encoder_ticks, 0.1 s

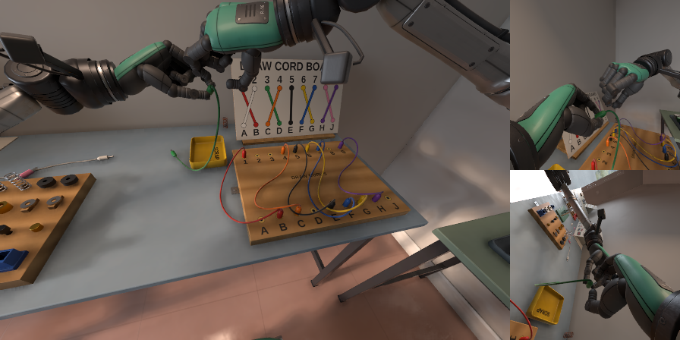R joints 116 52 -73 112 103 -46 -33, 545 -21 1065, 55 28 -79, -1 95 32, 13, tips 17 27 107, 17 67 108, 6 44 74, -10 40 66, -22 39 59. L joints 88 50 -61 101 144 -30 -23, 563 3 1051, -10 -88 -47, -62 42 -66, 1, tips 15 -36 124, 16 -58 125, 7 -45 63, -10 -43 55, -22 -42 51. Torso joints 128. Base. Camera 214 -18 1165, 71 -18 -69, -19 -98 6
3373,2643,1212,3317,3224,1525,1670,13,17,27,107,17,67,108,6,44,74,-10,40,66,-22,39,59,3045,2622,1357,3199,3688,1705,1783,1,15,-36,124,16,-58,125,7,-45,63,-10,-43,55,-22,-42,51,128,0,0,2048

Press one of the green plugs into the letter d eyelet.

3373,2643,1212,3317,3224,1526,1670,13,18,27,107,17,67,108,6,44,74,-10,40,66,-21,39,59,3045,2622,1357,3199,3688,1705,1783,0,16,-47,120,17,-49,122,7,-45,63,-10,-43,55,-22,-42,51,128,0,0,2048
